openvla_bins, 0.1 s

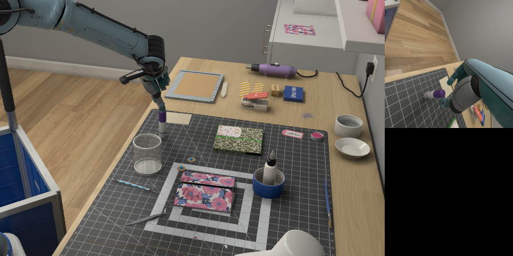R -108 -81 1466, 28 76 58, -36 -48 80, 24, tips 18 26 148, 18 85 149, 8 52 88, -12 48 79, -25 47 71. Camera 814, 3 -86 -51

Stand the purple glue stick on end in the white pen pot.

128 128 128 128 128 128 52 128 128 128 128 128 128 128 128 128 128 128 128 128 128 128
